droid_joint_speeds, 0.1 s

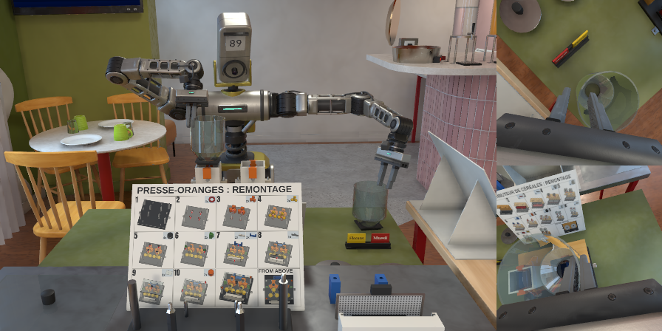R joints 137 43 -96 132 99 -88 88, 359 -132 403, 57 -3 -82, -2 -100 3, 5. L joints 113 85 -119 74 110 -78 -69, 406 544 189, 18 -25 -95, -81 -58 0, 31. Torso joints 352. Base. Camera 1909 116 762, -95 -3 -31, -3 100 -2

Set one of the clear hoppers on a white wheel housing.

[-0.04, 0.00, -0.03, 0.07, -0.06, 0.03, 0.06, 1.00, 0.00, 0.00, 0.00, 0.01, 0.00, 0.00, 0.01, 0.72, 0.000, 0.000, 0.000, 0.00]
